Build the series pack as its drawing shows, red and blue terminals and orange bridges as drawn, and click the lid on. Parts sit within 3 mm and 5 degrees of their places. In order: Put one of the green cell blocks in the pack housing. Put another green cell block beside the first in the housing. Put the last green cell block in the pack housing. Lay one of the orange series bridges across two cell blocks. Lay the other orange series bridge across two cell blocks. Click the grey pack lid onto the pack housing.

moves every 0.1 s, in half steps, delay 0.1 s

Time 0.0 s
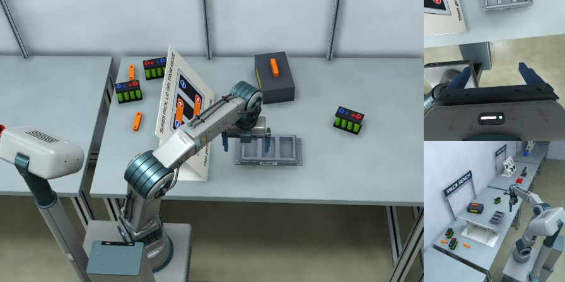C551 R509837512505600496600495495110e449776448

hold
R500496500
R500486500e500486500
R500472500e500468500
R500460500e500458500
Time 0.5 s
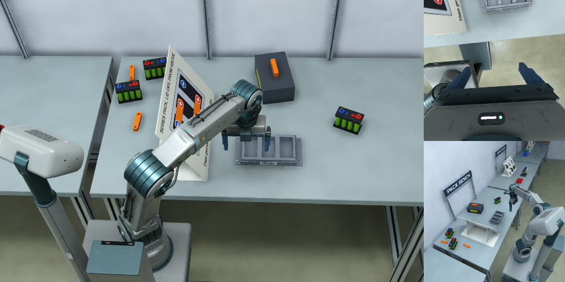C551 R509833512505600496600495495110e449773448

R500450500e500458500
R500450500e499458501
R500452500e499458501
R500456500e500458500
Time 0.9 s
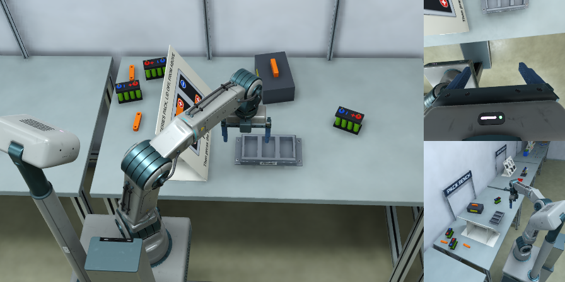C551 R509822512505600496600495495110e449764448

R500460500e500458500
R500460500e500458500
R500458500e500458500
R500458500e500458500
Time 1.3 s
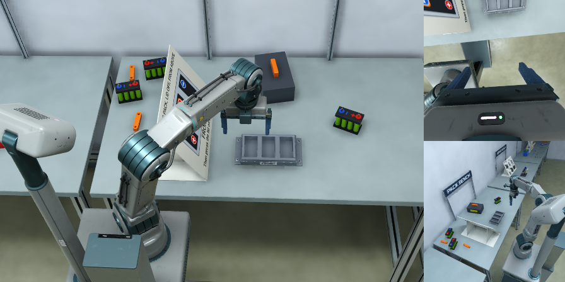C551 R509813512505600496600495495110e449754448

R500460500e500458500
R500462500e500458500
R500468500e501458499
R500480500e501470499
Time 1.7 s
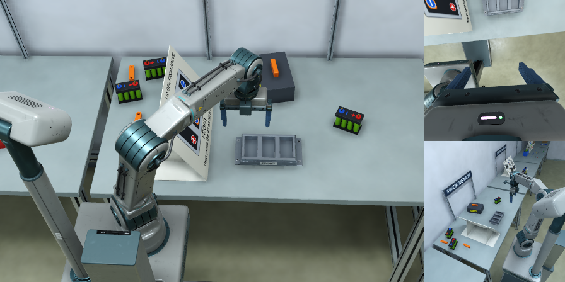C551 R509805512505600496600495495110e449745448

hold
hold
hold
hold
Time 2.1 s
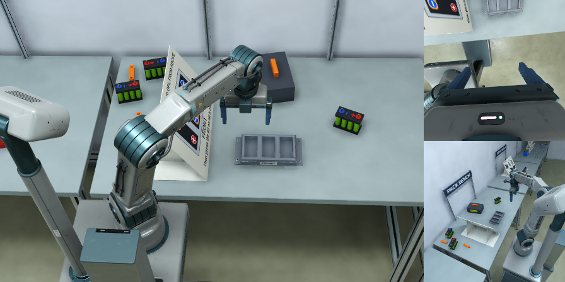C551 R509804512505600496600495495110e449744448

hold
B500500499
B500500493
B500500483
B500500472
B500500463
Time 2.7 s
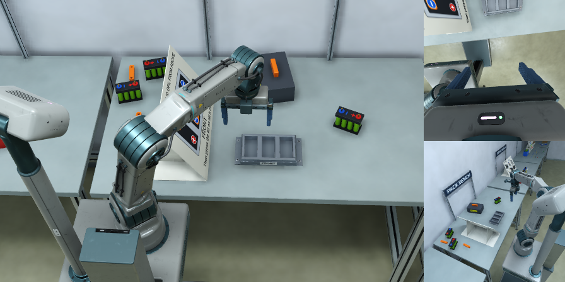C551 R511804510505600496600495492110e449744447

B500500455
R501500499 B500500448
B500500441
B500500435
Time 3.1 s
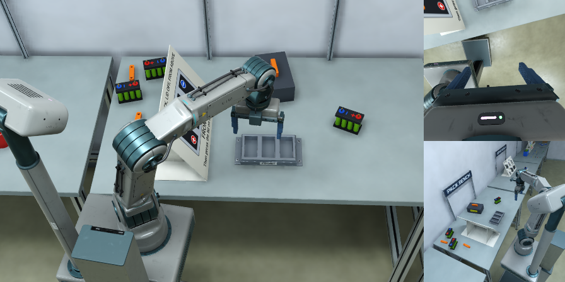C551 R518804497504600495597495478110e448744444

B500500429
B500500424
B500500421
B500500419
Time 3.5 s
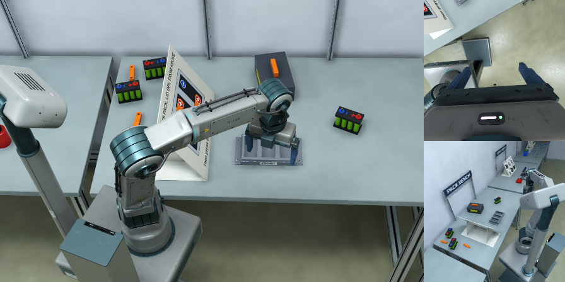C551 R526804476503600494590495457110e446744439

B500500419
B500500419
B500500421
B500500423
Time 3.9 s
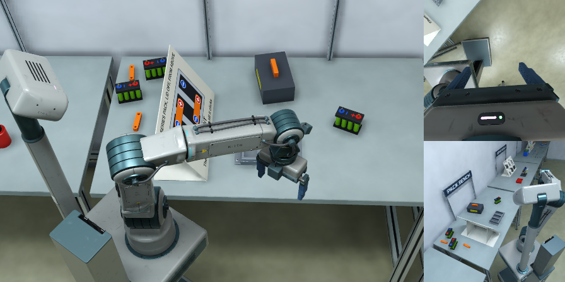C551 R530804448501600494575495434110e443744435

B500500427
B500500432
B500500439
B500500446
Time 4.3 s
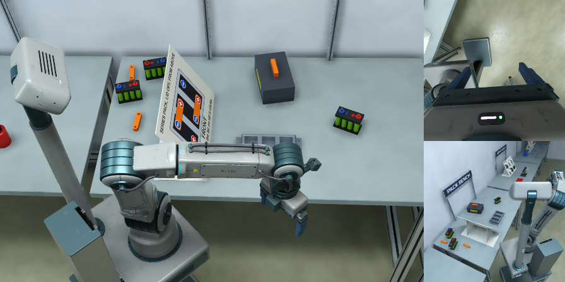C551 R527804429500600494562495421110e440744432

B500500454
B500500463
B500500472
B500500481
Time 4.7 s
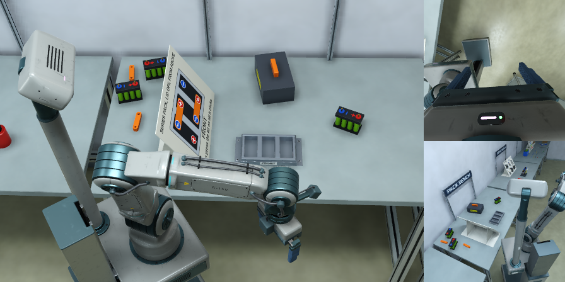C551 R524804416499600494551495414110e437744431

R500500503 B500500490
B505500498
B518500501
B533500501
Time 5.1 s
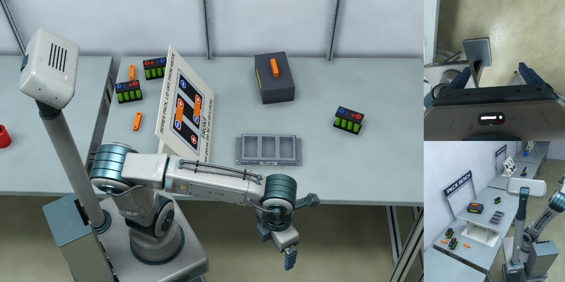C551 R524804414499600494548495413110e440744432

B540500501
B537500501
B524500500
B509500501
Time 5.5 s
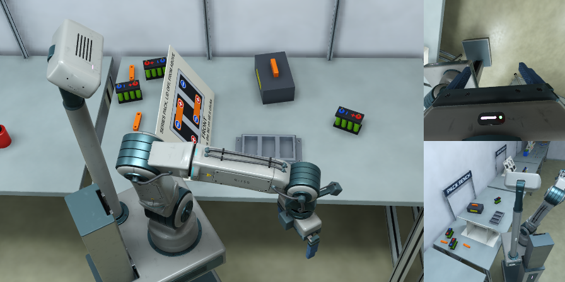C551 R539804423499600494549495413110e453744439

B501500508
B502500518
B505500529
R504500504 B508500538
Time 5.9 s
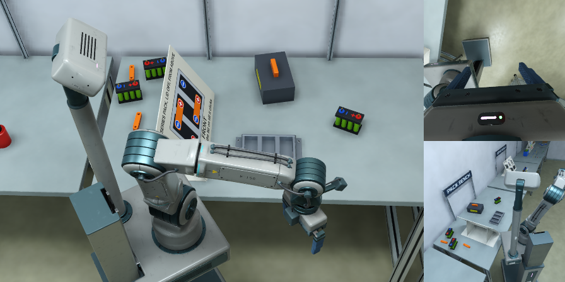C551 R540804426499600494551495414110e455744440

B510500547
B512501555
B513501561
R500500503 B515501566
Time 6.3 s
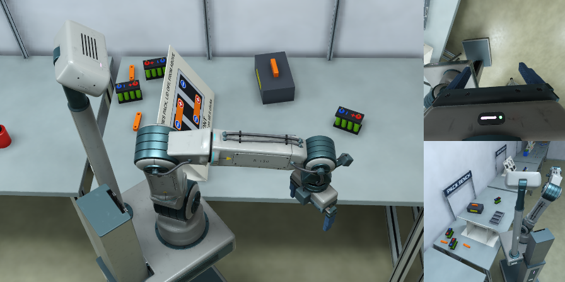C551 R549804447500600494565495425110e462744445

B516501571
B516501577
R501500501 B517501580
B517502581
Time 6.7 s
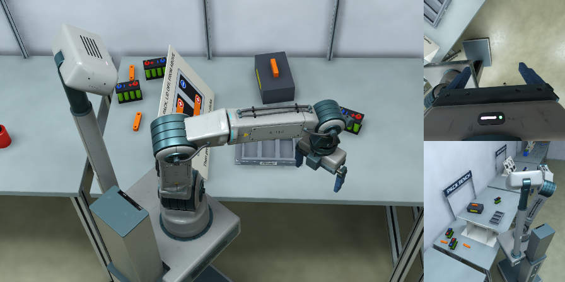C551 R555804471502600494579495439110e470744454

B517502581
B517502579
B517501576
B516501573
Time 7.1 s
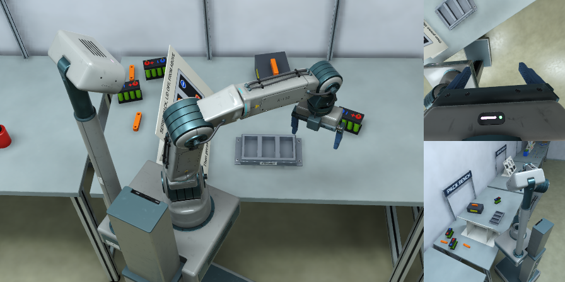C551 R554804506503600494592495462110e477744465

B515501569
B514501564
B513501557
B511501549
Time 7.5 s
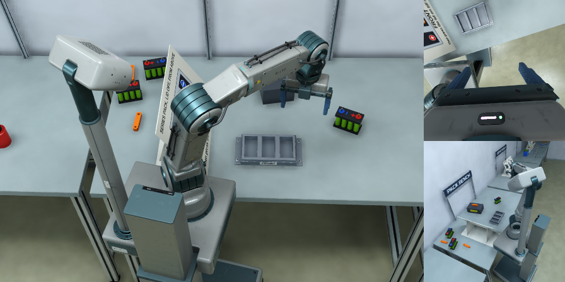C551 R548804531504600495598495481110e480744475

B509501540
R500500497 B507501531
B504501522
B502501513
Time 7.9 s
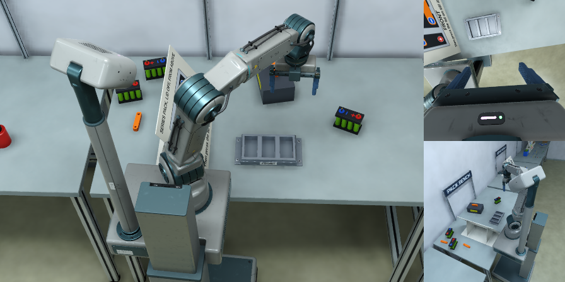C551 R543804542505600496599495491110e481744481

hold
R501500499
hold
hold
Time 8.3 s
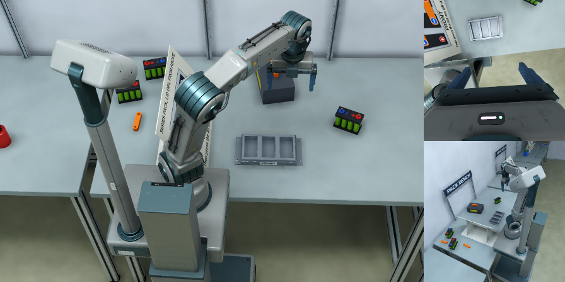C551 R543804543505600496600495492110e481744481

hold
R506504505500496500500 B500500500
R516510512500492500496
R529520524500486500500
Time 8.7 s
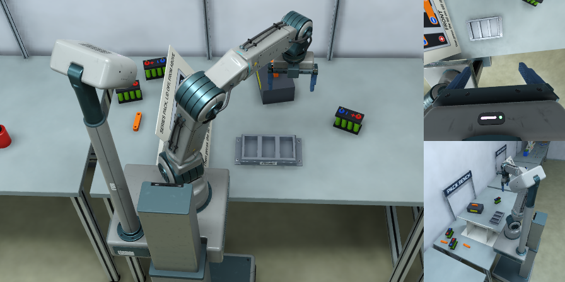C551 R544805544505600496600495495106e483744482

R544530535500478500496
R559540542500472500500
R567546548501468499496
R568550551501468499500
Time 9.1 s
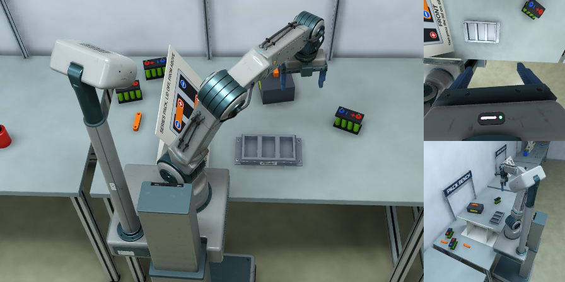C551 R556813553505600497599495515098e501750486

R563550552500468500496
R562550551500466500500
R562552548501466499496
R560552547501468499500
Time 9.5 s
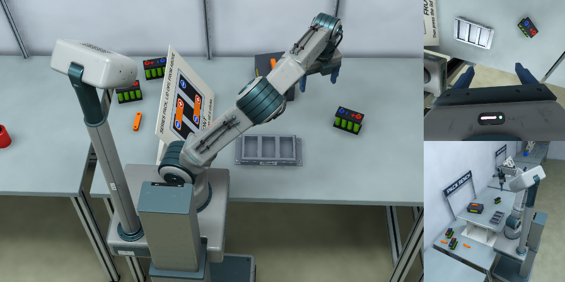C551 R570825564505600498592496539090e521762492

R559552548501468499496
R562554548501468499500
R563558544501466499496
R562560542501466499500
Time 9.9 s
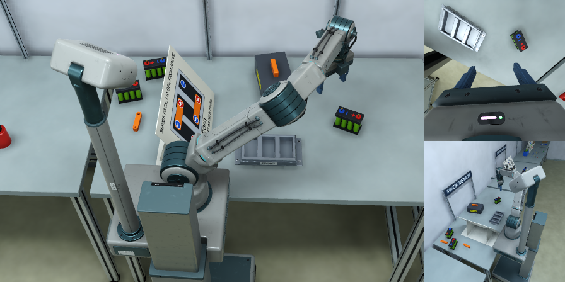C551 R583837574505600499579496561082e535776501

R556562543501468499496
R553566540501468499500
R553568537501468499497
R550572534501468499500
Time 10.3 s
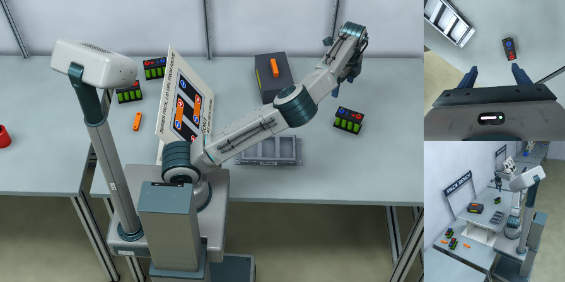C551 R594851584505600501562496578075e544791513

R546576533501468499500
R541580532501476499500
R537582528501486499500
R526578519501494499500
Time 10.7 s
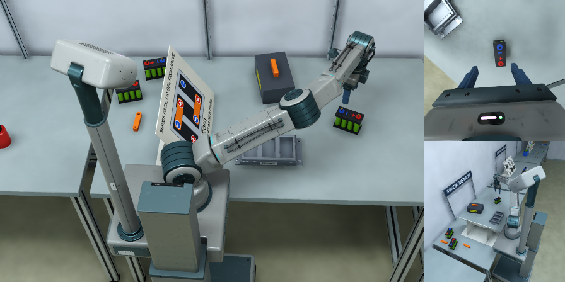C551 R603869591505600502547496588075e548807523

R519568509
R511548502
R506530500
R503512500
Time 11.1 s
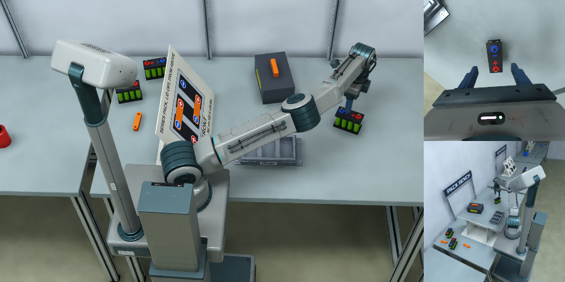C551 R606880592505600503546495589075e550814526

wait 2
R500500500
hold
R500504500
R500512500500500500494
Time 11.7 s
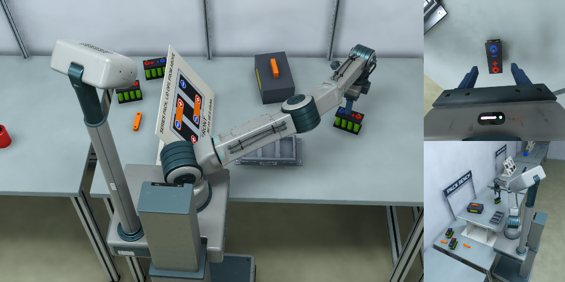C551 R606881592506600503546495589075e550814526

R500524500
R499536499500500500493
R499544499
R500548500500500500497
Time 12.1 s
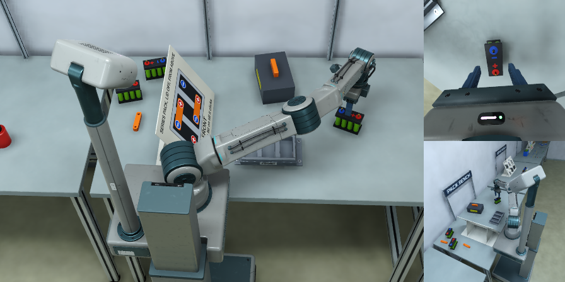C551 R606888592506600503546495589063e550818526

R500546503e500518506
R499540501
R499528501
R499518501
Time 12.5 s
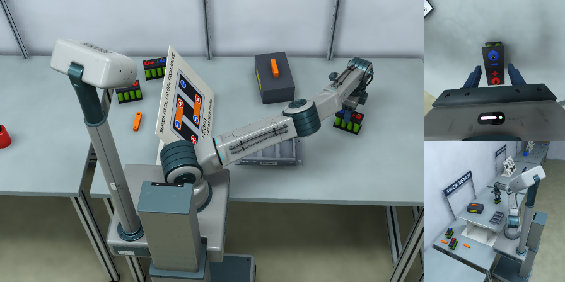C551 R606896592506600503546495589060e551822527

R500508500
hold
R500500500500500500470
hold
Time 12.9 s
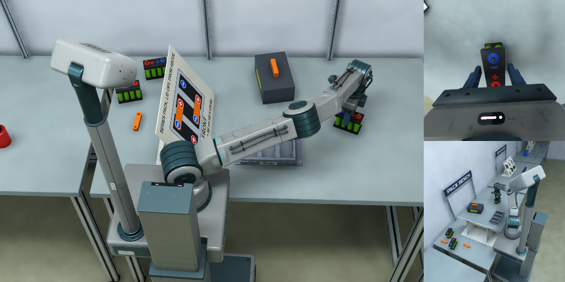C551 R606898592506600503546495589060e551822527

hold
hold
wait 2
R499490499
R496478499
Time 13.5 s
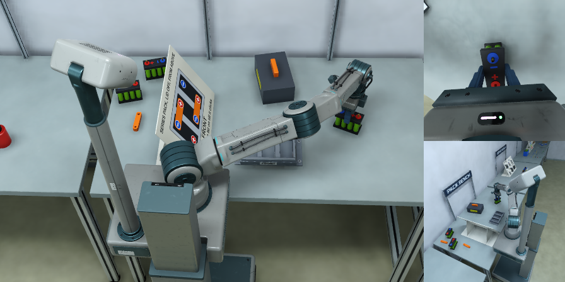C551 R606897592505600502546495589044e551822527

R493458496501502499500
R484446491500506500500
R475442486500516500500
R467448483500526500500
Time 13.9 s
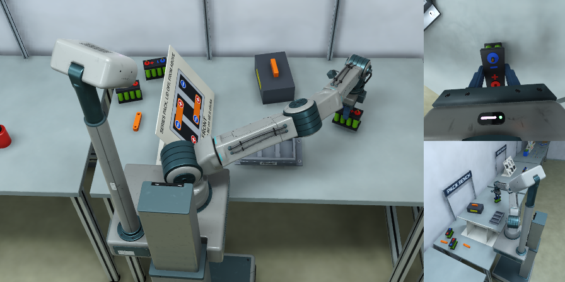C551 R602888591506600502551495586044e551814522

R457458479500532500500
R451468477500534500500
R448474477500532500500
R445476477500532500500
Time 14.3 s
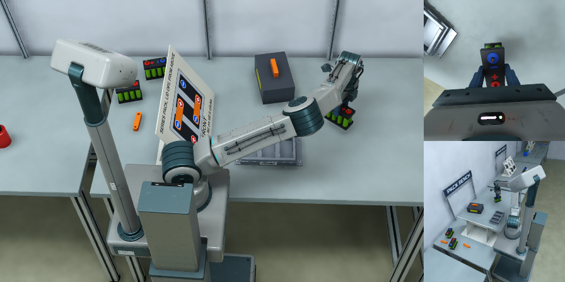C551 R592881586507600501571494571044e549802513

R445482477499532501500
R445486474500532503500e480452474
R443490473500532500500
R442492472500532500500
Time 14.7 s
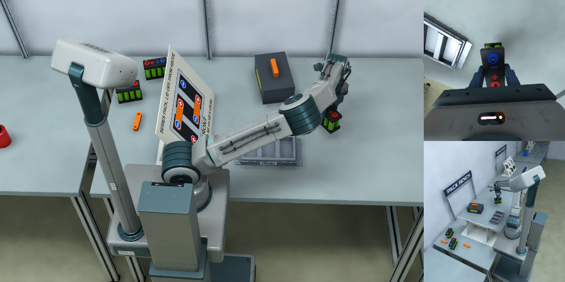C551 R580879581507600499586495551044e545791506

R443494473500532500500
R445496474499534501500
R444498476499532501500
R444498476500532500500
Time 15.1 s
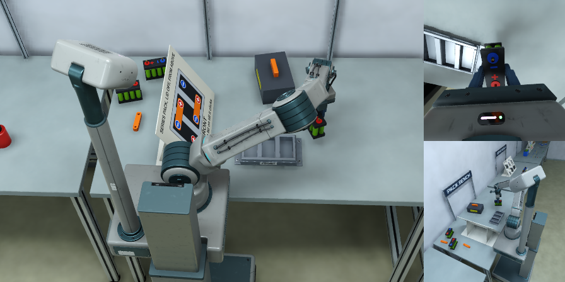C551 R567879575506600497596495528044e540782502

R445500474500532500500
R444502476500532500500
R444506476500532500500
R448512474501530501500
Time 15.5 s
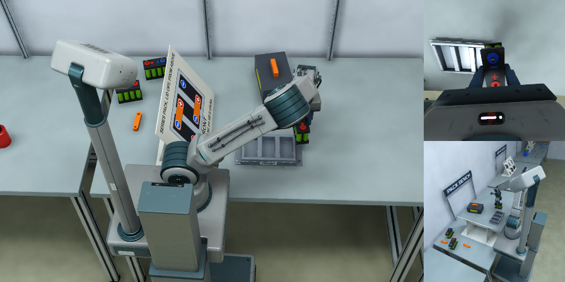C551 R555880570506600496600494504044e534774500

R453524474501518501500
R461532478
R475528488499500501500
R490520496
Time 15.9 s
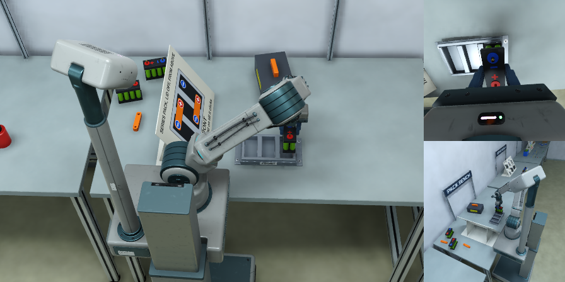C551 R547887565505600496600495495044e532772500

R497510500
hold
hold
hold
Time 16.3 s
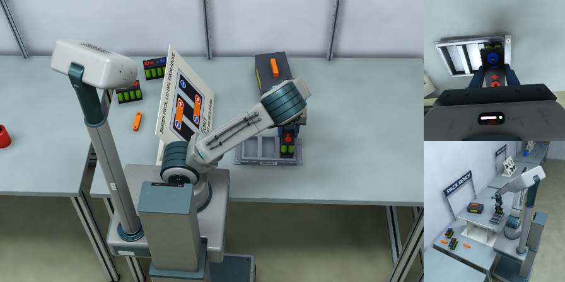C551 R547888565505600496600495496044e533773500

R500498500
R499502499
R497506497
R497508497e499498510
R497508497e499498510
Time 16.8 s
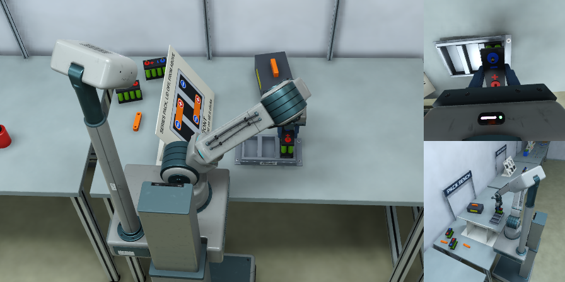C551 R546889565505600496600495495044e533773501

R497506500
R499508499
R500508497
R500510497
